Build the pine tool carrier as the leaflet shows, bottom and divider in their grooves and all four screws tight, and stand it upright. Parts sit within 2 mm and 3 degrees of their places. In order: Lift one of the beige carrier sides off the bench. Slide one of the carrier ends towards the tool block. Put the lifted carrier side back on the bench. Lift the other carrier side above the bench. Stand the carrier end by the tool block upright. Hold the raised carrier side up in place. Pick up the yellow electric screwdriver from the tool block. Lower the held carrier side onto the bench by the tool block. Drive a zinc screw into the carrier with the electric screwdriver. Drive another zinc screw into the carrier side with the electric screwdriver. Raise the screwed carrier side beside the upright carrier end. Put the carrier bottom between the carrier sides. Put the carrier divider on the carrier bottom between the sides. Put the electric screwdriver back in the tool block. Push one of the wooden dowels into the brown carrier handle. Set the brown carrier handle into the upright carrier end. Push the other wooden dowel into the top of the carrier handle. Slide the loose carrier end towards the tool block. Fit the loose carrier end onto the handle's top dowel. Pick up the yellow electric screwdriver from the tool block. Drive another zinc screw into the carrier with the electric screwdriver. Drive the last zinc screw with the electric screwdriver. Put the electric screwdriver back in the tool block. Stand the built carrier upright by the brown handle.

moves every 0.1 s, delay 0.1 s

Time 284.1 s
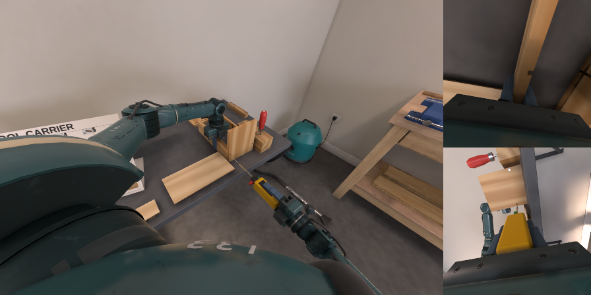C543 R540628333442500581500600500042e595605219 L495637397499600499580501559015e448563342 E534543

hold
hold
R500500503
R499500504
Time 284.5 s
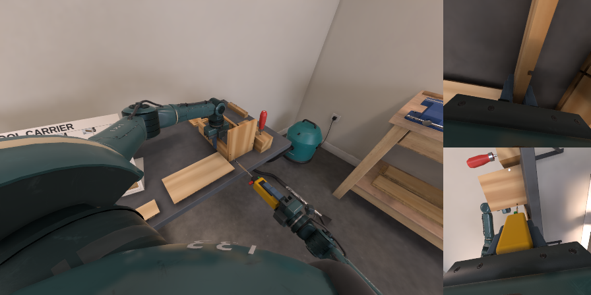C543 R540628333442500581500600500042e595605219 L495637397499600499580501559015e448563342 E534543

R497500506
R496501508
R496501509
R495500509
